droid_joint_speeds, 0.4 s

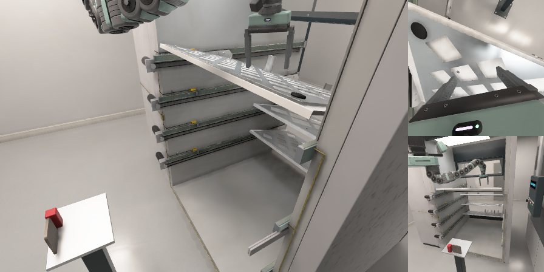R joints 47 35 -20 6 16 -39 105, 763 -141 1395, 11 7 -99, -96 25 -9, 110. Torso joints 527. Base. Camera 723 -866 1555, -19 83 -53, 97 23 0

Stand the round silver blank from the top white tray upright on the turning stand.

[0.00, 0.00, 0.00, 0.00, 0.00, 0.00, 0.00, 0.00, 0.000, 0.029, 0.052, 0.085]
